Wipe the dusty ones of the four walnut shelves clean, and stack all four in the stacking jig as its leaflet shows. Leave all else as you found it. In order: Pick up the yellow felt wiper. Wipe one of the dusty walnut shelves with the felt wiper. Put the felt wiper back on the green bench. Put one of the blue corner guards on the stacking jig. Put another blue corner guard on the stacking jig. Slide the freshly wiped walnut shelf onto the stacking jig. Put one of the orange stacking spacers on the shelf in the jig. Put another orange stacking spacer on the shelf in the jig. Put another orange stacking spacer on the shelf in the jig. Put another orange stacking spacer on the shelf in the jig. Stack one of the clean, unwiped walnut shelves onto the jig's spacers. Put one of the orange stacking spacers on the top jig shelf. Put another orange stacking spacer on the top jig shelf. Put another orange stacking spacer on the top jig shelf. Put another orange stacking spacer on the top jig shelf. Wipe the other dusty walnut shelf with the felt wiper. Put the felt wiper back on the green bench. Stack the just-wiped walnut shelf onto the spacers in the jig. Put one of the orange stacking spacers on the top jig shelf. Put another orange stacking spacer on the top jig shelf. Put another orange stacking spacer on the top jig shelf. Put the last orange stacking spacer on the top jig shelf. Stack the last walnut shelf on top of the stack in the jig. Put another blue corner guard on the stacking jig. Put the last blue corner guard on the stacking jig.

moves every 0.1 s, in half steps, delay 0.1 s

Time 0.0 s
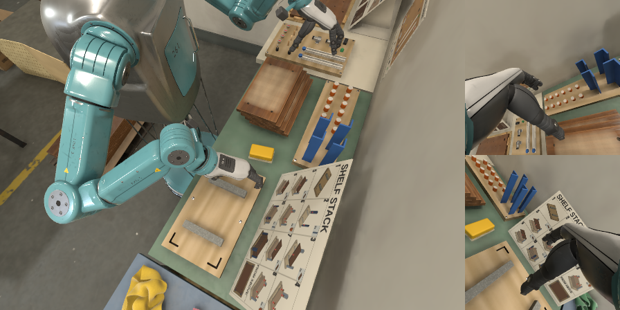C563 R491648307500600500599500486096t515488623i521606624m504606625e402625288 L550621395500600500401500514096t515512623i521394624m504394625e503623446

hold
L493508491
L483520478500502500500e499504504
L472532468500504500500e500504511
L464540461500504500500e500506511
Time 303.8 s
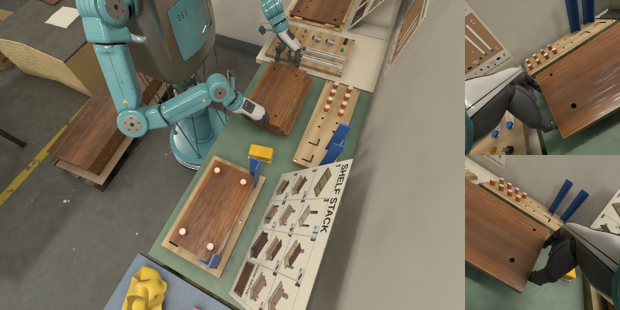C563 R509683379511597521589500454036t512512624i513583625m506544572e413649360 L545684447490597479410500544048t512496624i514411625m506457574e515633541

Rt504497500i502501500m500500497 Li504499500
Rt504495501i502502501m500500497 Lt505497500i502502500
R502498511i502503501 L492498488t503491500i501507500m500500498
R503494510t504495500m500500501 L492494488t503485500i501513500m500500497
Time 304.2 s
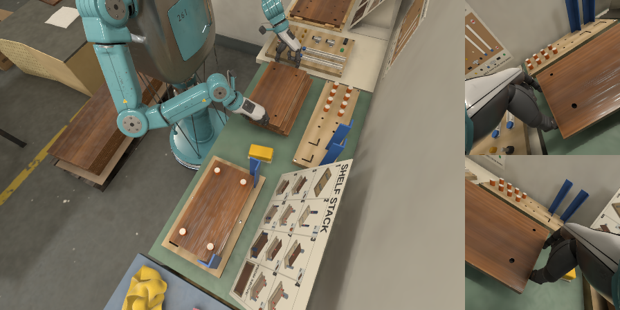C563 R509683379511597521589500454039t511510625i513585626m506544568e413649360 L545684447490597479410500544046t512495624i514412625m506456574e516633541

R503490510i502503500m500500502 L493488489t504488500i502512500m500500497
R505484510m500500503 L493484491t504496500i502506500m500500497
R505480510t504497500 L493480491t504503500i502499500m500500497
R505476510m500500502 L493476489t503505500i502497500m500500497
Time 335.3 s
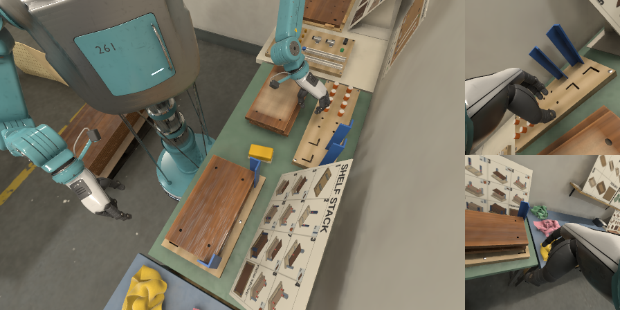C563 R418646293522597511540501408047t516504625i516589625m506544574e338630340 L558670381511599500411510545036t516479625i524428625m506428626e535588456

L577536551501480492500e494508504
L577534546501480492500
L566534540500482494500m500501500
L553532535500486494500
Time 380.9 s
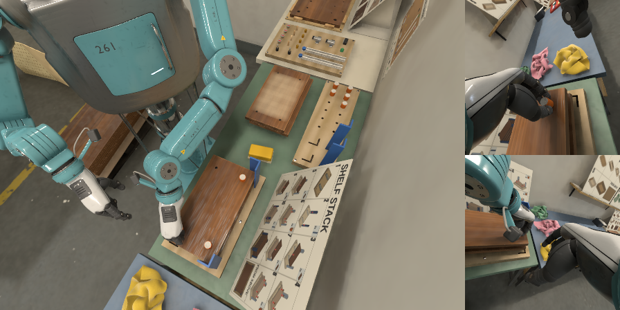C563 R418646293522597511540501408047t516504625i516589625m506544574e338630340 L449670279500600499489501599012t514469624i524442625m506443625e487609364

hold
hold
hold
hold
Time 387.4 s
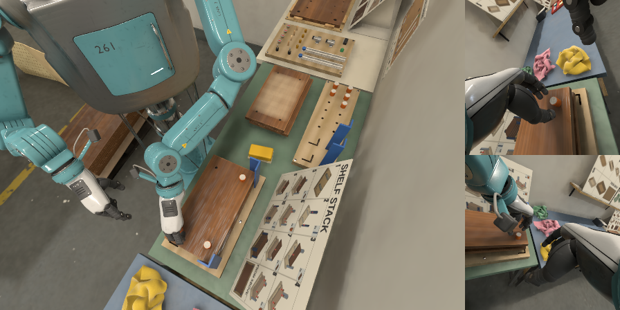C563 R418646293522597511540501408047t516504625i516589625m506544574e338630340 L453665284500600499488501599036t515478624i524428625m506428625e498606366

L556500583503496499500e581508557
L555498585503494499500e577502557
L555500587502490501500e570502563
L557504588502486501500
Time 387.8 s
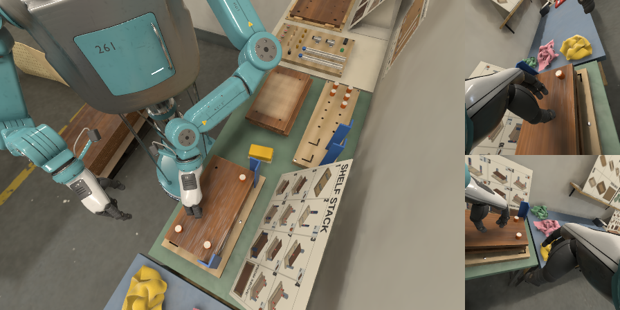C563 R418646293522597511540501408047t516504625i516589625m506544574e338630340 L465664301500600500484500599036t515478624i524428625m506428625e515608379

L557504588500484500500
L557502588503482499500
L558502584503480499500
L559504580502480501500e544488570
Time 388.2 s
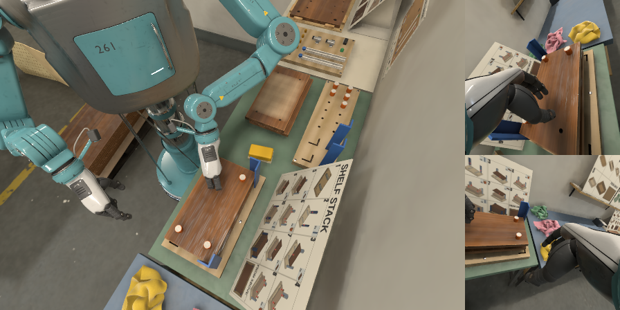C563 R418646293523597511540501408047t516504625i516589625m506544574e338630340 L477665320500600500472500596036t515478624i524428625m506428625e526609395

L561504581500480500500e543484574
L561504583501480498500e537482576
L559504582503480499500e533478577
L558502578502482501500e531472576
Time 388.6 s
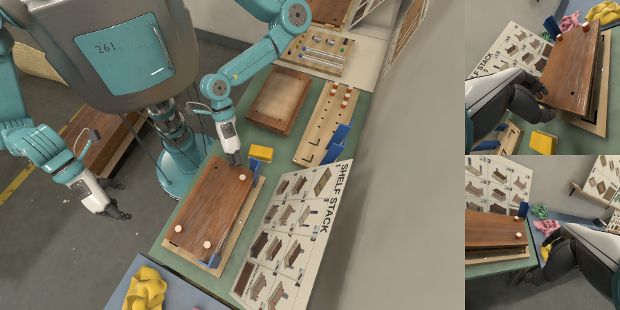C563 R418646293522597511540501408047t516504625i516589625m506544574e338630340 L488665335500600500460500591036t515478624i524428625m506428625e532606407

L565504572500480500500e527468575
L571510566500478500500e524464571
L580512560500478500500
L583512557502478501500
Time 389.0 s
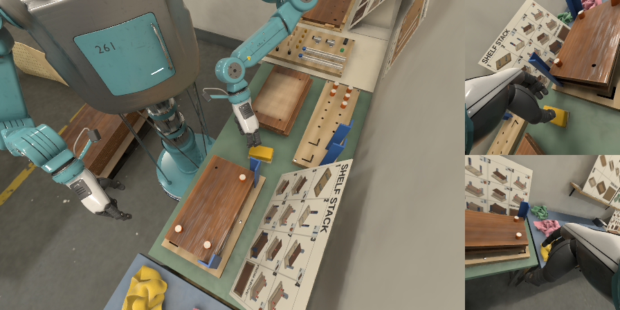C563 R418646293522597511540501408047t516504625i516589625m506544574e338630340 L504667353500600500445500583036t515478624i524428625m506428625e539597427

L587512552502478501500
L586510550501478498500
L586508550501478498500
L587508552500476500500
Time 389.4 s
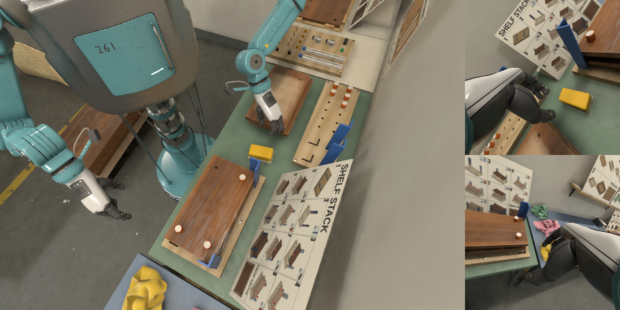C563 R418646293522597511540501408047t516504625i516589625m506544574e338630340 L522669364500600500432500573036t515478624i524428625m506428625e541587439

L591508554500476500500
L590508556500478500500
L592508552500478500500
L589508549500478500500
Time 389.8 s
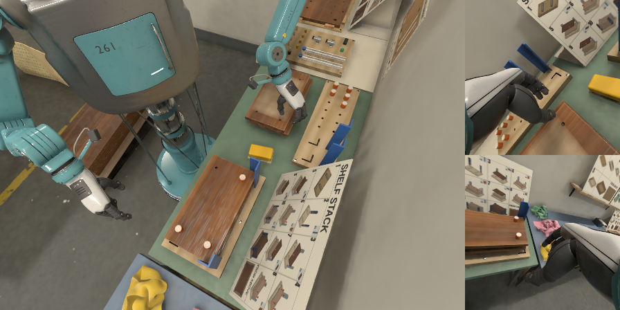C563 R418646293522597511540501408047t516504625i516589625m506544574e338630340 L541671375500600500421500561036t515478624i524428625m506428625e541578447

L589506549501478498500
L587506552501478498500
L586506554500478500500
L586508554500478500500
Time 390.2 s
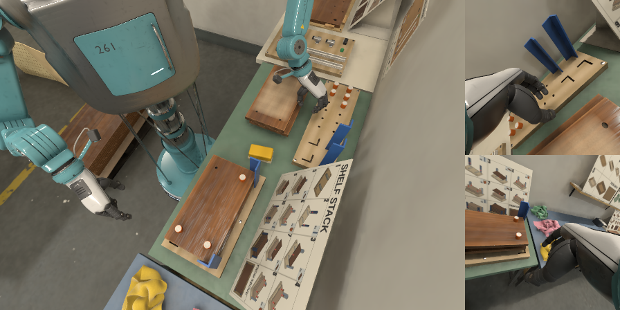C563 R418646293522597511540501408047t516504625i516589625m506544574e338630340 L560672386500600500412500547036t515478624i524428625m506428625e541572450

L589512549500478500500
L586514537500482500500
L559508520501490498500
L521502506501496498500
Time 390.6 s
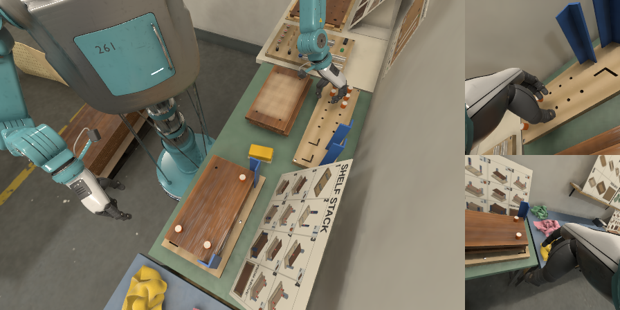C563 R418646293522597511540501408047t516504625i516589625m506544574e338630340 L578675395499600500406499534036t515478624i524428625m506428625e541572450

L502500501
hold
L502502501
L525508503500496500500
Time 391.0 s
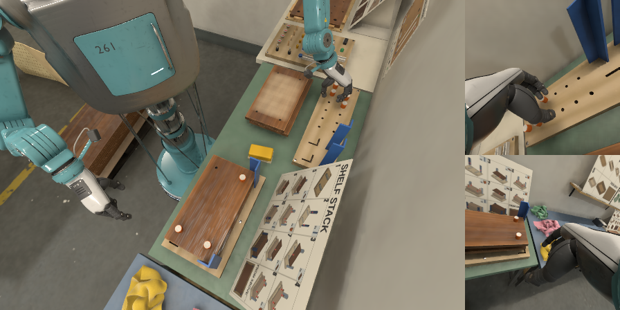C563 R418646293522597511540501408047t516504625i516589625m506544574e338630340 L579675396500600500406500533036t515478624i524428625m506428625e541573450

L548516508500494500500
L563522509498492499500
L564526512498492499500
L552534509500492500500
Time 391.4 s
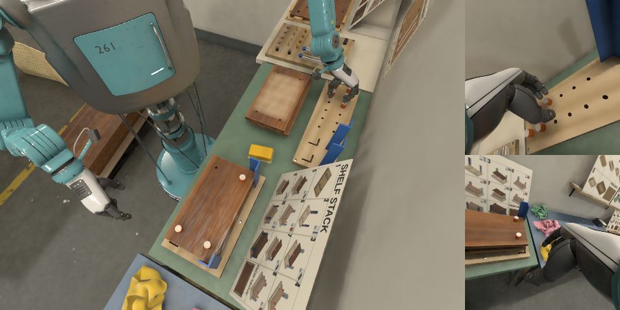C563 R418646293522597511540501408047t516504625i516589625m506544574e338630340 L590679397500600500404500529036t515478624i524428625m506428625e541578447

L538542506500494500500e501538468
L520538503
L507528498
L500524500
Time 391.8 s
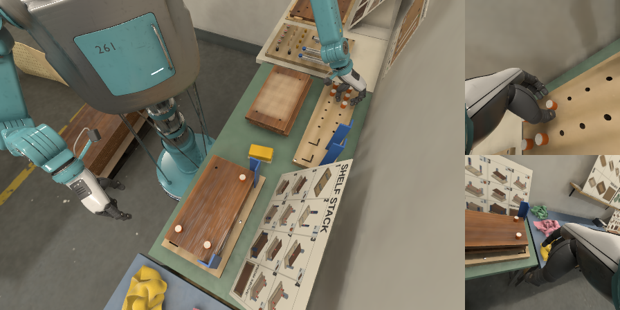C563 R418646293522597511540501408047t516504625i516589625m506544574e338630340 L597686398500600500403500526036t515478624i524428625m506428625e541584442

L500520500
L500518500
L502512501
L501506498
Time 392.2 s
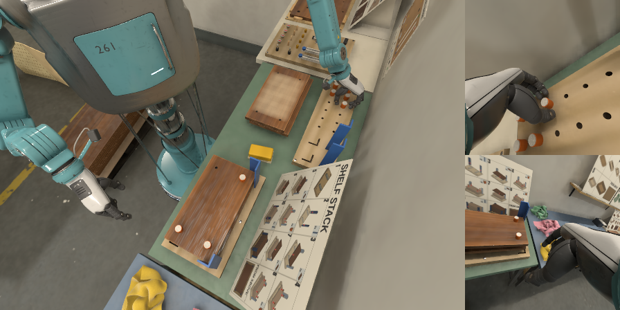C563 R418646293522597511540501408047t516504625i516589625m506544574e338630340 L597690398500600500403500526036t515478624i524428625m506428625e541588440

hold
L500500500
hold
Lt500498500i500502500m500502500
Lt500495500i500505500m500504500
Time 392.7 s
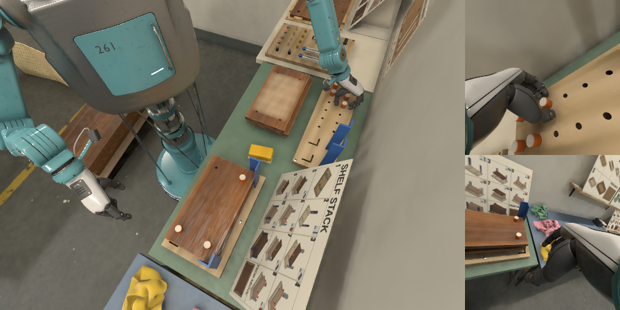C563 R418646293522597511540501408047t516504625i516589625m506544574e338630340 L597691398500600500403500526035t515478624i524429625m506428625e541588440

L501500503t500495500m500504500
L503498503t500495500i500505500m500504500
Lt500496500i500505500m500504500
L500500500t500496500i500505500m500504500
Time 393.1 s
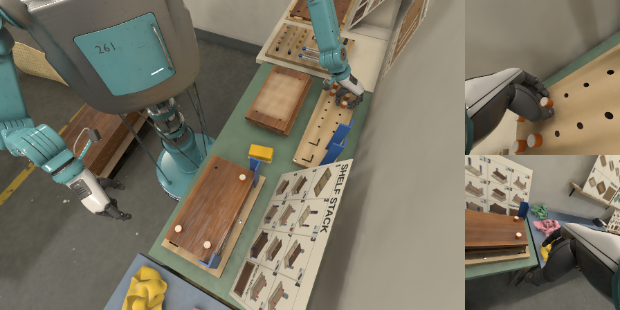C563 R418646293522597511540501408047t516504625i516589625m506544574e338630340 L597691399500600500403500526023t516472624i524435625m506433625e541588440

Lt500496500i500505500m500504500
Lt499496500i500505500m500504500
Lt499496500i500505500m500504500
Lt500501500i499500500m500504500
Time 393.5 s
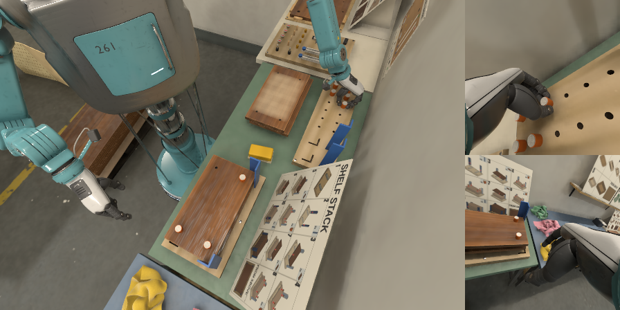C563 R418646293522597511540501408047t516504625i516589625m506544574e338630340 L597691399500600500403500526015t515469625i524439626m506438625e541588440

Lm500504500
Lt501497499i499502499m501500500
Lt500492498i500505499m500500499
Lt500489498i500506499m500501499
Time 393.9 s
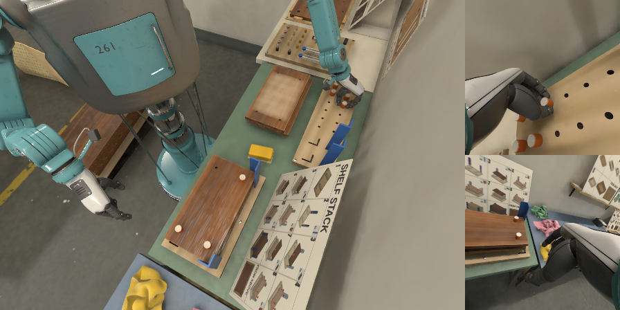C563 R418646293522597511540501408047t516504625i516589625m506544574e338630340 L597691399500600500403500526014t515469624i524440625m506440625e541588440

Lm500503499
Lt501492498
L500496500t502492498
L500490500
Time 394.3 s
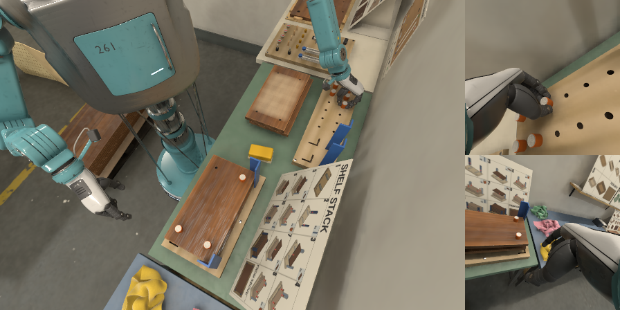C563 R418646293522597511540501408047t516504625i516589625m506544574e338630340 L597690399500600500403500526013t514467625i525440626m507440625e541588440

L502484501
L502482501
L500478500i498506498
L496474499t502491497
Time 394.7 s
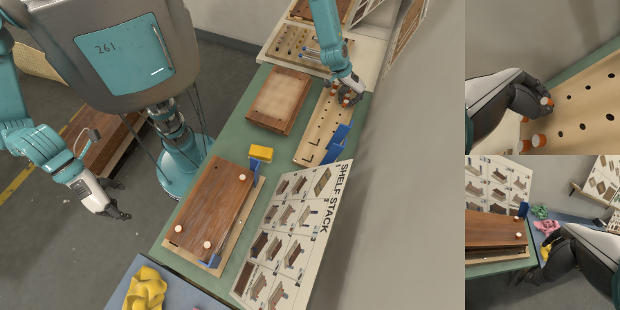C563 R418646293522597511540501408047t516504625i516589625m506544574e338630340 L597687399500600500403500526013t515467625i524440626m507440625e541585442

L483470494500502500500
L467468485500506500500
L448462474500508500500
L428460464502510501500
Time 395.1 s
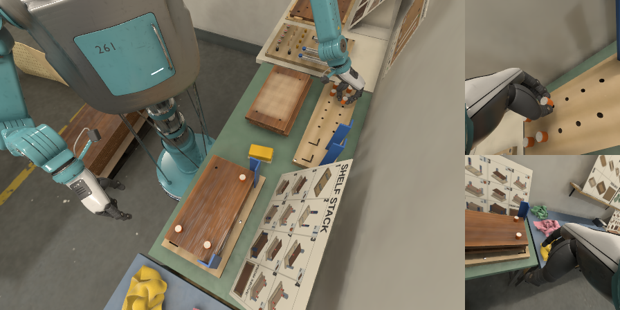C563 R418646293522597511540501408047t516504625i516589625m506544574e338630340 L590680396500600500404500529013t515467624i524440626m507440625e541579446

L417466460502512501500m499504498
L411476460500514500500t502490498i499507498
L409482463499514502500t502489497
L407486464499512502500
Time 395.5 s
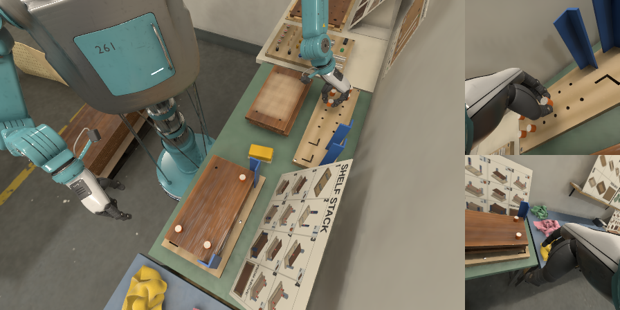C563 R418646293522597511540501408047t516504625i516589625m506544574e338630340 L572674387500600500408500538012t515467624i524440626m506440625e541575449

L407486463500514500500
L406486460500516500500
L407486456499518502500
L406488454501520503500
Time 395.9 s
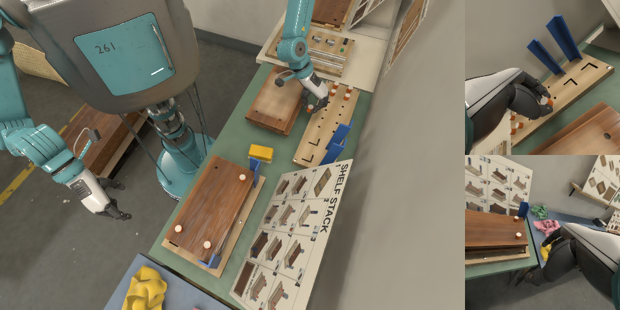C563 R418646293522597511540501408047t516504625i516589625m506544574e338630340 L552670379500600500412500548012t515467624i524440626m506440625e541577447

L407490452502524501500
L408492450500524500500
L411494451499524502500e501534464
L415494453499524502500
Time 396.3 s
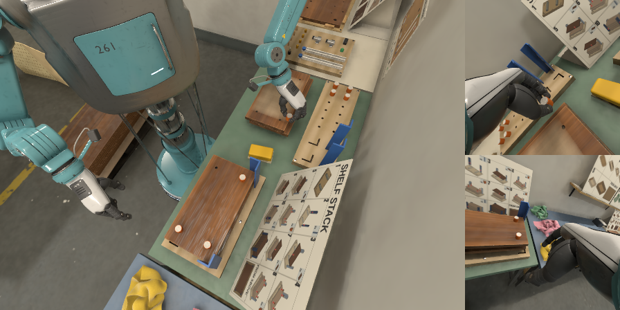C563 R418646293522597511540501408047t516504625i516589625m506544574e338630340 L532668369500600500422500563012t515467624i524440626m506440625e541584441

L417492454500524500500i498508497
L415490455500522500500
L413486454500524500500
L413486454500524500500
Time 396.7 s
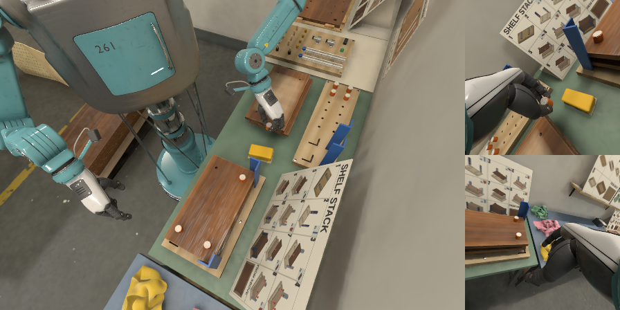C563 R418646293522597511540501408047t516504625i516589625m506544574e338629340 L516667360500600500432500573012t515467624i524440626m506440625e541590435

L415486455500524500500e487540439
L415490453499522502500e484538434
L418496445499520502500
L420502440500516500500
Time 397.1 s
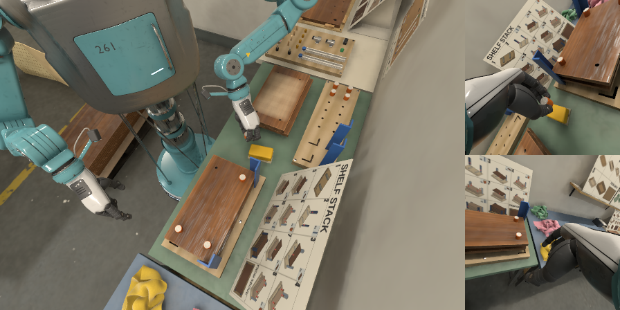C563 R418646293522597511540501408047t516504625i516589625m506544574e338630340 L496664348500600500447500585012t515467624i524440626m506440625e537602418

L423506432500514500500
L428508430500514500500
L435504435500514500500e460524425
L442500444500512500500e463514435
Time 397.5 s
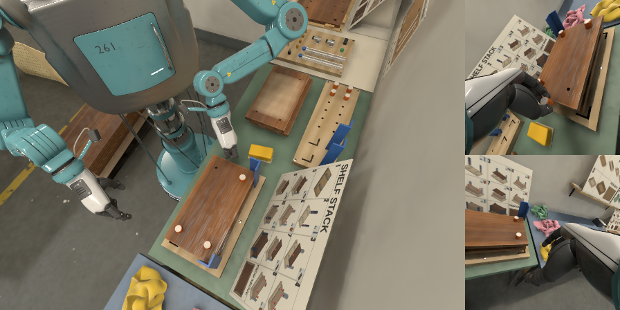C563 R418646293522597511540501408047t516504625i516589625m506544574e338630340 L480665334500600501456500590012t515467624i524440626m506440625e528610402

L457504460499508502500e470510456
L472512477499504502500
L486510491
hold
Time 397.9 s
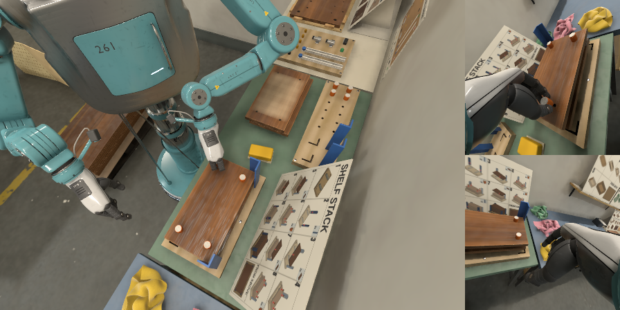C563 R418646293522597511540501408047t516504625i516589625m506544574e338629340 L474667328500600501460499592012t515467624i524441626m506440625e523612396

hold
L501504498t501490497
L501506496
L500506496
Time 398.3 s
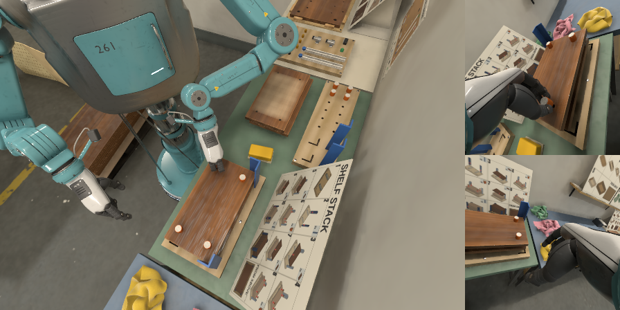C563 R418646293522597511540501408047t516504625i516589625m506544574e338630340 L474668328500600500460500592012t515467624i524441626m506440625e522612395

L499506497
hold
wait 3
L501502503
L501504503
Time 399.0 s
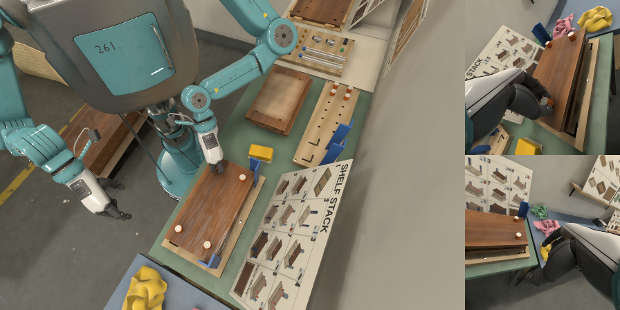C563 R418646293522597511540501408047t516504625i516589625m506544574e338630340 L474668327500600500460500592012t515467624i524441626m506440625e522613395

L500506500
L501506498
L498506499
L500506500
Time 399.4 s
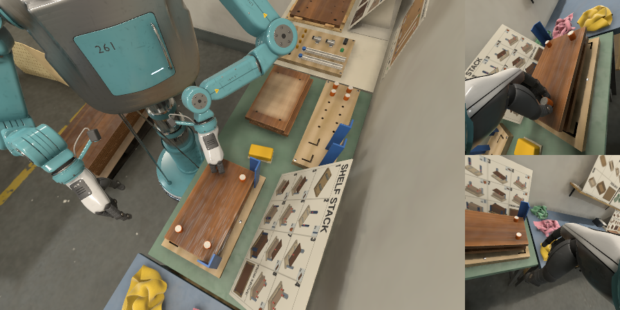C563 R418646293522597511540501408047t516504625i516589625m506544574e338630340 L474669327500600500460500592012t514467624i524441626m506440625e522613395

L500506500
L500506500
Li499508497m501502499
L500504500
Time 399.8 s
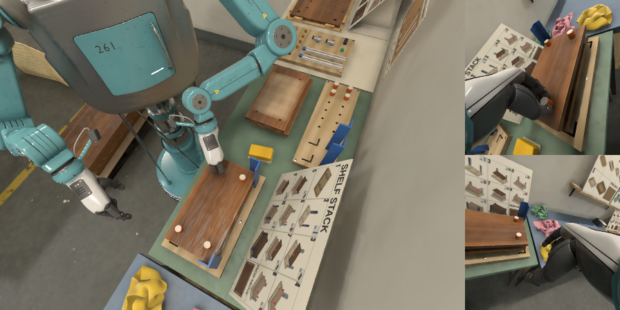C563 R418646293522597511540501408047t516504625i516589625m506544574e338630340 L474671327500600500460500592012t514468624i524441626m506441624e522614396

L500504500
L500506500
L498506499
L498504499
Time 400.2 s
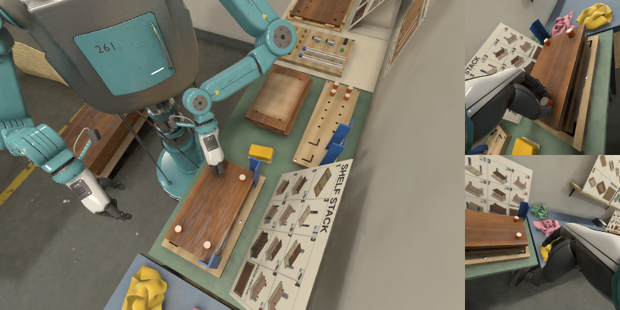C563 R418646293522597511540501408047t516504625i516589625m506544574e338630340 L474672328500600500460499592012t514468624i524442625m507440625e521614396

L500504500
L500506500
L501508498
L500500500
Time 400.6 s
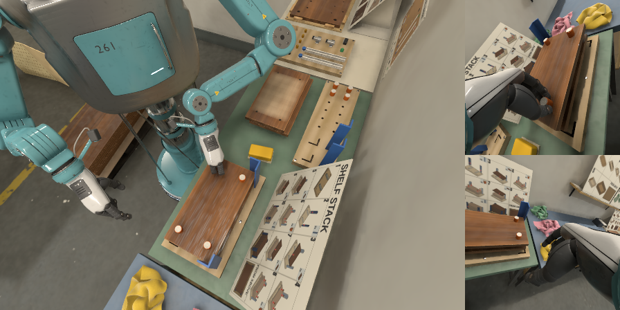C563 R418646293522597511540501408047t516504625i516589625m506544574e338629340 L474672327500600500460500592012t514468624i524442625m507440624e521614396

Lt504489497m500502500
hold
hold
hold
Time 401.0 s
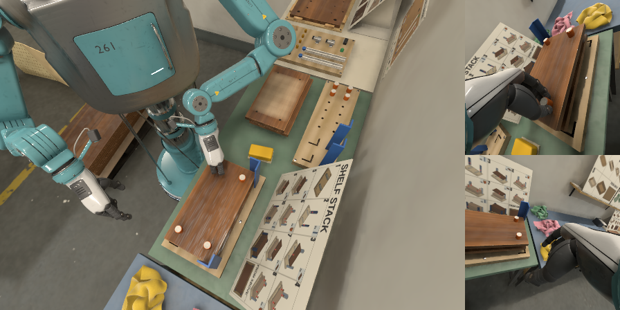C563 R418646293522597511540501408047t516504625i516589625m506544574e338630340 L474672328500600500460500592012t514468624i524442625m507440625e521614396

hold
Lt502494499i499504499m500501500
Lt500499500i500500501m500499500
Lt500501500i500499500
Lt500502500i500499500m500498500
Lt500502500i500498499m500498500
Lt500503500i500497500m500497500
Lt501507500i500490500m500492500
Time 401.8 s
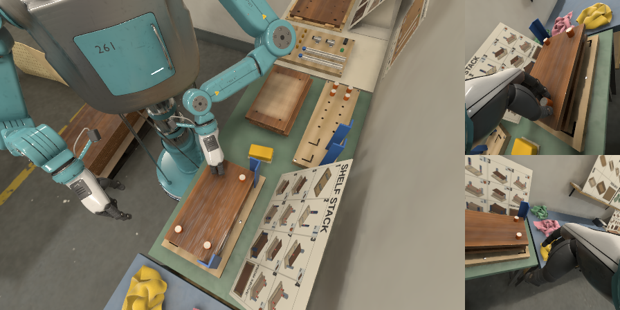C563 R418646293522597511540501408047t516504625i516589625m506544574e338630340 L474672327500600500460500592017t514471625i525439625m507438625e521614396

Lt501512500i500485500m500487500
Lt501516500i499483500m500483500
Lt500517500i499482500m500482500
Lt500518500i499483500m500483500
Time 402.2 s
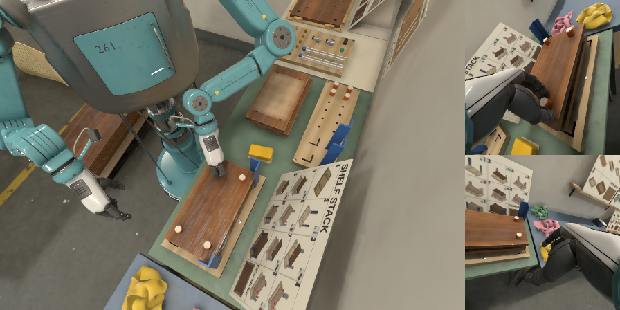C563 R418646293522597511540501408047t516504625i516589625m506544574e338630340 L474672327500600500460500592048t515485625i524422625m507421625e521614396

Lt500518500i500485500m500483500
Lt501517499i500484500m500483500
Lt501513498i500488499m500486500
Lt500507498
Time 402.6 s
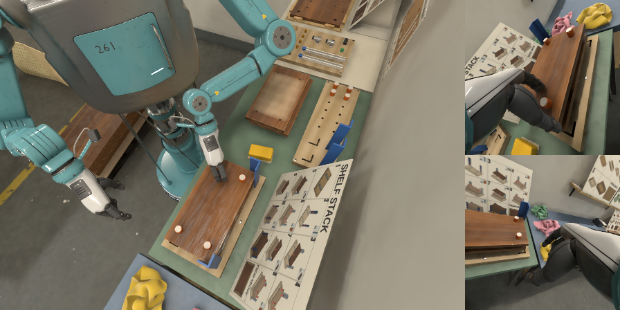C563 R418646293522597511540501408047t516504625i516589625m506544574e338630340 L474672327500600500460500592094t515508624i524399626m507399625e521614396

Li500497499
hold
hold
hold
